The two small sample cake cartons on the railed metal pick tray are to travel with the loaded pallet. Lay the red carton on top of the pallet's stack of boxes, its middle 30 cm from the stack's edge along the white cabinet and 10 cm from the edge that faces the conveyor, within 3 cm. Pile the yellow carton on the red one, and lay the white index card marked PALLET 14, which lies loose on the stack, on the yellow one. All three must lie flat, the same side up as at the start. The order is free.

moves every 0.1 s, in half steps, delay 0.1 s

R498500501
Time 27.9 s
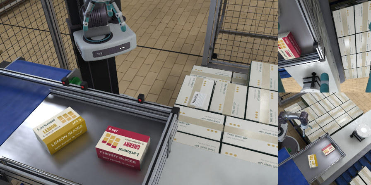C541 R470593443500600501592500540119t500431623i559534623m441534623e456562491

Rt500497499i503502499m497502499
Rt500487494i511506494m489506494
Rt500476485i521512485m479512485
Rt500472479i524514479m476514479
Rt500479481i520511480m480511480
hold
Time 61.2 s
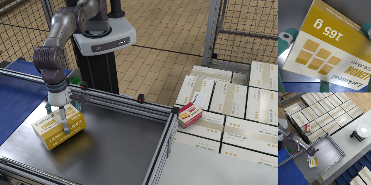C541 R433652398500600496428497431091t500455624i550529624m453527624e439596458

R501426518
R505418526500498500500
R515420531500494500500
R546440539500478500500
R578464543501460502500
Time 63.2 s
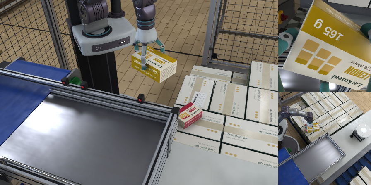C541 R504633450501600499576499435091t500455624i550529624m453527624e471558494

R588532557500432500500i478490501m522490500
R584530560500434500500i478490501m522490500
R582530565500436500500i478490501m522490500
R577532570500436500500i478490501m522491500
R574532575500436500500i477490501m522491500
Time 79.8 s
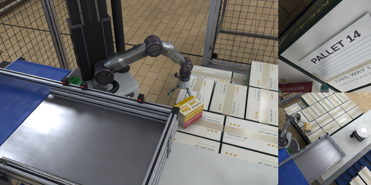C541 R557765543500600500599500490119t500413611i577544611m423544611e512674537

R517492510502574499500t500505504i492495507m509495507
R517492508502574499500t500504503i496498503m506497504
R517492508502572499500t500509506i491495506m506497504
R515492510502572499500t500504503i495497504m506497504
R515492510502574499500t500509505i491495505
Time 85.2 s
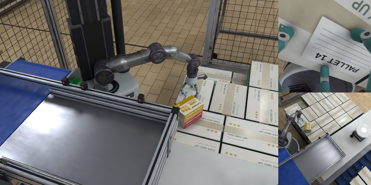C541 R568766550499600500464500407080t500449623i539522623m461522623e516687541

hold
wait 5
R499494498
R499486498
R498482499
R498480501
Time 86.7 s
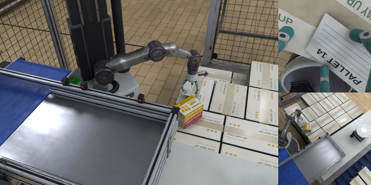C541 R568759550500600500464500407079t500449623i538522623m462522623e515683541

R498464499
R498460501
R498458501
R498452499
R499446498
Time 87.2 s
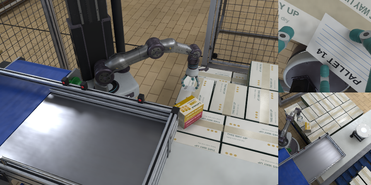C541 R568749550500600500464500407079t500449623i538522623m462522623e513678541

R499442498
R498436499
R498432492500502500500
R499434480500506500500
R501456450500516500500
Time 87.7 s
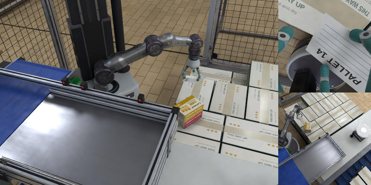C541 R568733550500600500463500407078t500449623i537522623m462522623e511674540

R501484425500524500500
R499498411500530500500
R496500408500530500500
R492500407500530500500
R490498408500530500500
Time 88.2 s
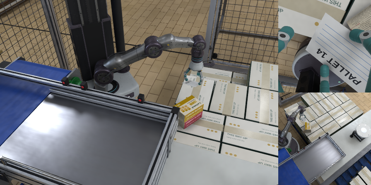C541 R568728531500600500444500417078t500449623i537522623m462522623e511671530

R485498407499532498500
R482502410499532498500
R483512422500526500500
R485522438500520500500
R489518466500512500500
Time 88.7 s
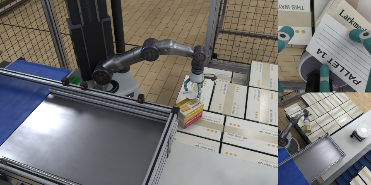C541 R565728508501600500424500435078t500449623i537522623m462522623e508667518

R495506489
hold
hold
hold
hold
hold
R498498501
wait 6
R498512501
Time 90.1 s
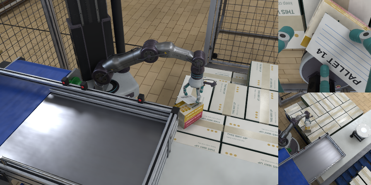C541 R564731503501600500421500439078t500449623i537522623m462522623e507667515

R498524501
R498530501
R498528499
R498520499
R498510501
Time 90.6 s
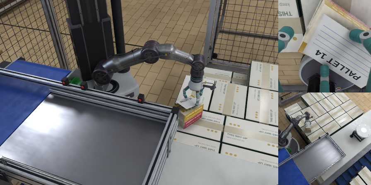C541 R563737503500600500421500439078t500449623i537522623m462522623e508668515

R498504501
hold
R500500500t500498501i502501501m498501501
Rt500495500i508505501m492505501
Rt500493500i512507500m488507500
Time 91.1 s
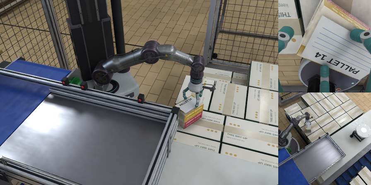C541 R564738503500600500421500439080t500448623i538522623m461522623e508669515

Ri511506500
hold
hold
Rt500499500
hold
hold
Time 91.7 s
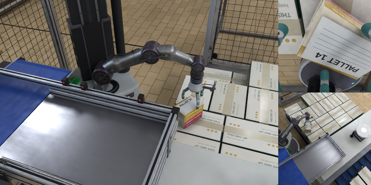C541 R564738503501600500421500439104t500441623i551529624m449529623e508669515

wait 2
R495472497
R493446496500502500500t500498500i503501499m497502500
R484438488500504500500
R475442478500506500500t500495500i505503500m495503500
R467440470500508500500
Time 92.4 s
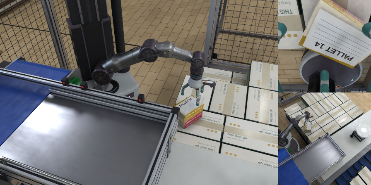C541 R562730502501600500420500440108t500439623i552530623m447530623e506665515

R462436465500510500500t500496500i504502500m497502500
R455432462500512500500t500495500i504502500m496502500
R453432465500512500500
R470456479501508502500
R488484493
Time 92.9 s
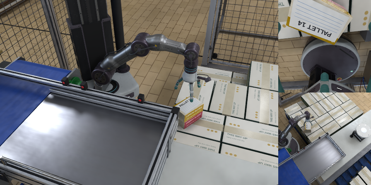C541 R552713493501600499415501448119t500432623i559534623m441534623e497654512

hold
hold
hold
hold
hold
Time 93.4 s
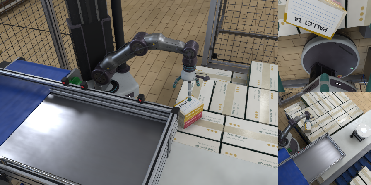C541 R551711493500600500414500449119t500431623i560534623m441534623e496654511

hold
hold
hold
hold
hold
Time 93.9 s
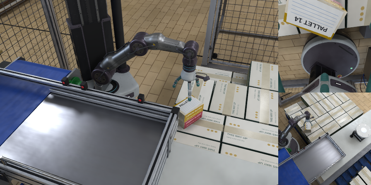C541 R551711493500600500414500449119t500431623i560534623m441534623e496654511

done
